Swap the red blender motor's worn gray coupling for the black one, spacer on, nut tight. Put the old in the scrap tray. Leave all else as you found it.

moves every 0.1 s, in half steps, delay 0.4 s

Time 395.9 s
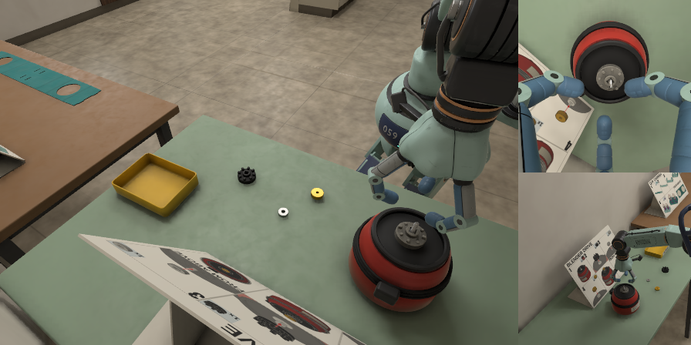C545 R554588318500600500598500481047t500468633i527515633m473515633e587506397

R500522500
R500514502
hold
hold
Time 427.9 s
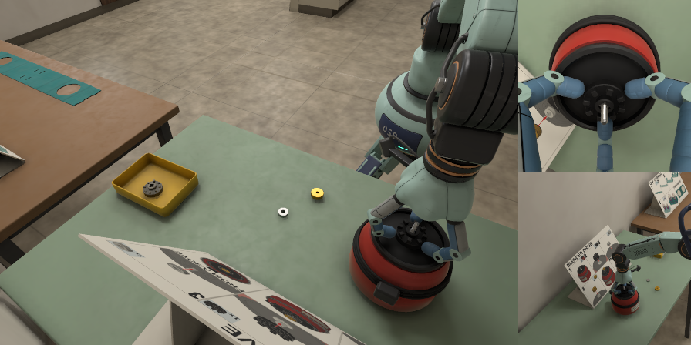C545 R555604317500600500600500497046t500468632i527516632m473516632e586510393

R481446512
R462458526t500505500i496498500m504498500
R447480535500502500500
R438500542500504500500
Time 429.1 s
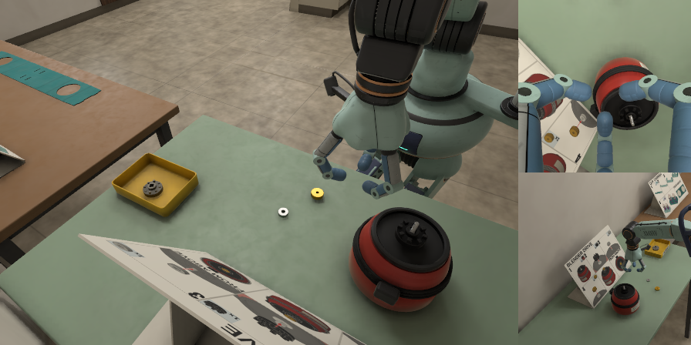C545 R533587332500600500600500493032t500476632i521513632m479513632e580505403

R459566534500504500500t500500501i501501501m499501501
R467568531500506500500
R474568524500506502500
R481568516500504502500
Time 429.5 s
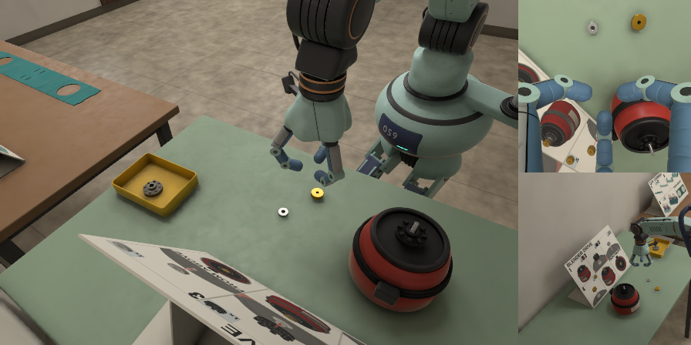C545 R518593343500600499599500489028t500477631i519511631m481511631e573507405

R489562509500504500500
R494560505500504500500
R498554500500504502500
R500548500500504502500
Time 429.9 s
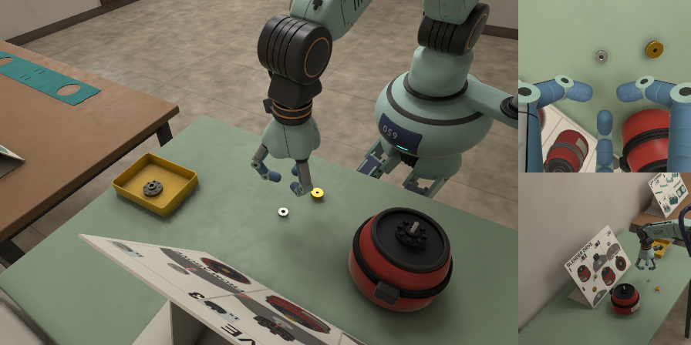C545 R510608349500600499599500486029t500477632i519511632m481511632e568511405

R500540500
R500532500500502500500
R500520500
R500514500
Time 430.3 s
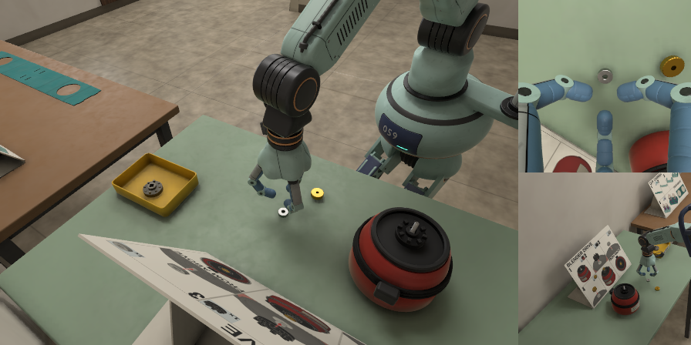C545 R509621351500600500598500483029t500477632i520511632m480511632e564516403

hold
hold
hold
R502504500
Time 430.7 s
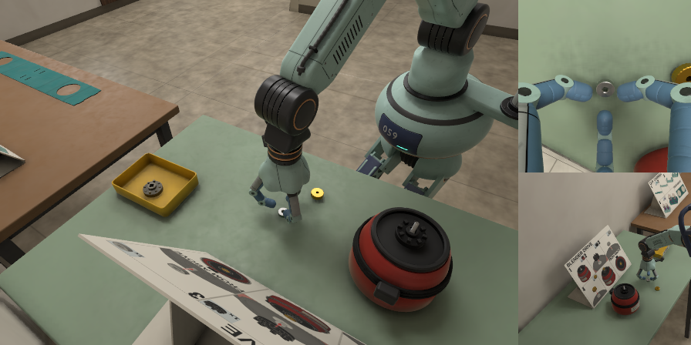C545 R509628351500600500598500481029t500477632i520511632m480511632e562519401

R502508500
R500512500
R500512500
R500512500
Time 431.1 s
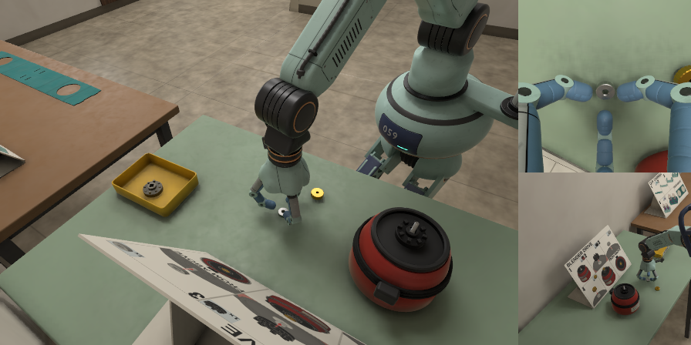C545 R509629351500600500598500481029t500477632i520511632m480511632e562520401

R500512500
R500510500
R500508500
hold
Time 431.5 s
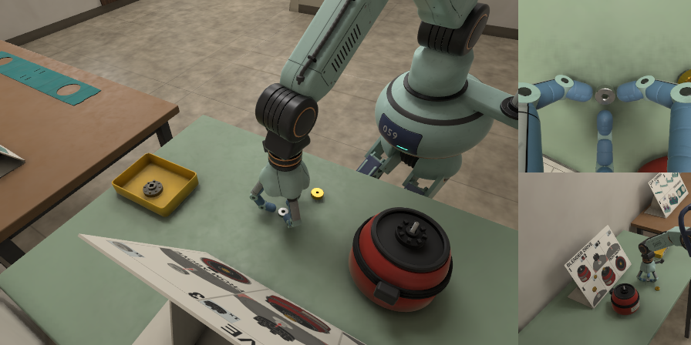C545 R509632351500600500598500481029t500477632i520511632m480511632e561520400

hold
Rt500505501i496498501m504498501
hold
hold
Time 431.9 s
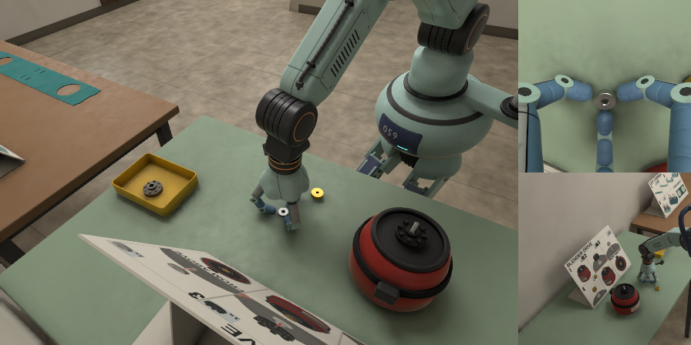C545 R509634351500600500598500481029t500477632i520511632m480512632e561522400

Rt500504500i496497500m504497500
Rt500504500i496497500m504497500
Rt500501500i500499500m502498500
Rt500500498i497498498m503499498
R500504500t500502497i495497496m505497496
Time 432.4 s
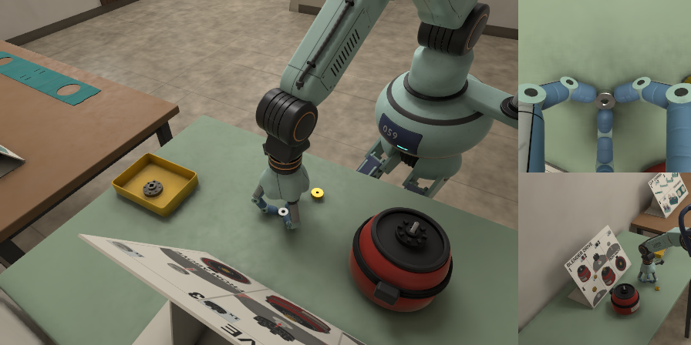C545 R509634351500600500598500481021t500482633i516510633m484510633e561521400

hold
Ri496498498m504498498
Rt500502499
hold
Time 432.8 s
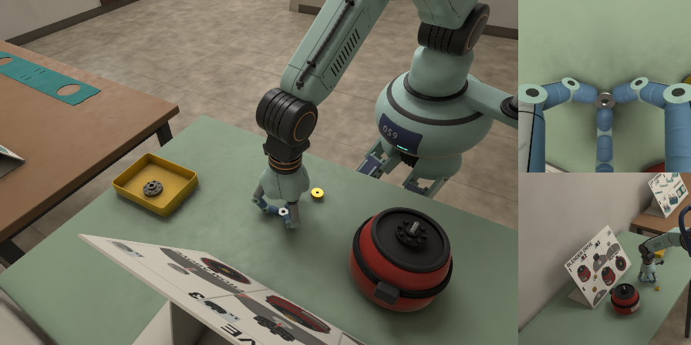C545 R509634351500600500598500481018t500483633i515509633m485508633e561521400

hold
R500498500
R500496500
R500494500
R500492500
R500494500
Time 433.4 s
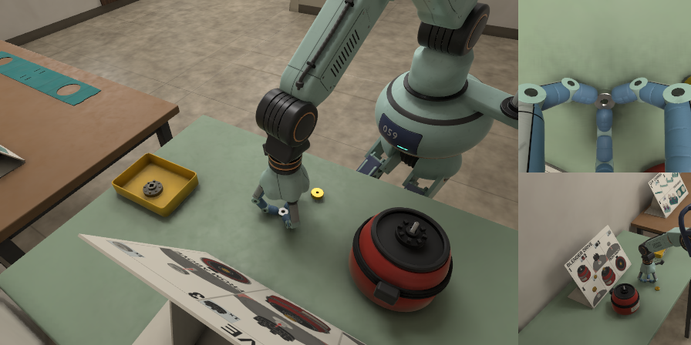C545 R509634351500600500598500481017t500483632i515508632m486508632e561522400

hold
hold
R500496500
R500494500
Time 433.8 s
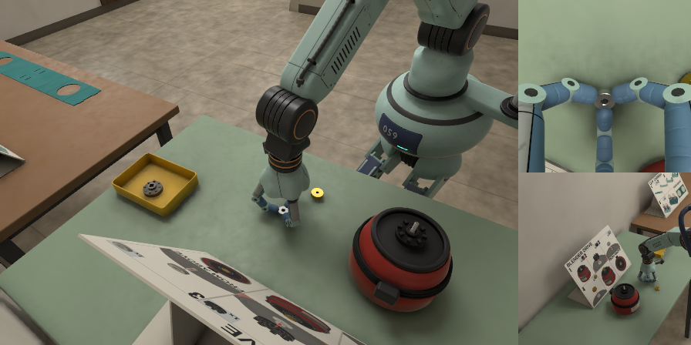C545 R509633351500600500598500481017t500483632i515508632m486508632e561521400

R500490500
R500484500
R500478502
R500474502
R500470500
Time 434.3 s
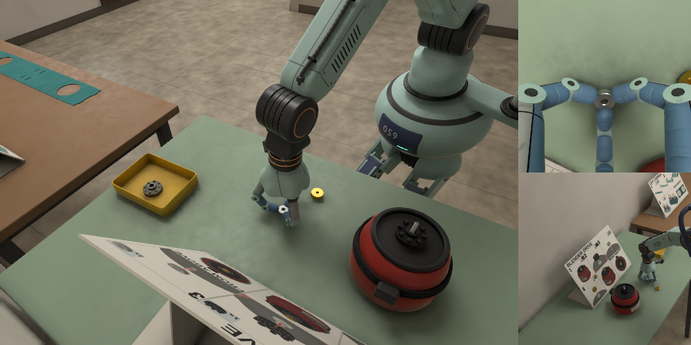C545 R509632351500600500598500481017t500483632i515508632m486508632e561520400

R500466500500498500500
R500462500
R500460498
R500456498
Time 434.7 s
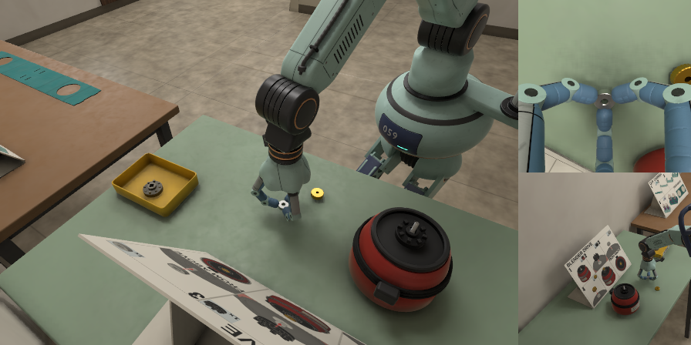C545 R509627351500600500598500481017t500483632i515508632m486508632e562518402

R502454498
R508450495
R511448491
R515450487
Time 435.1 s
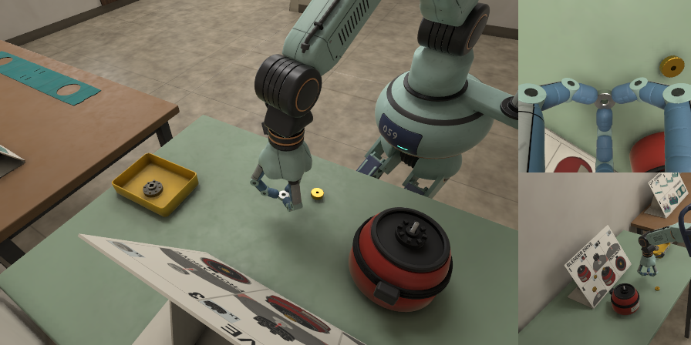C545 R509619351500600500598500482017t500483632i515508632m486508632e565515403

R518452482
R524452480
R528450475500498498500
R528450475
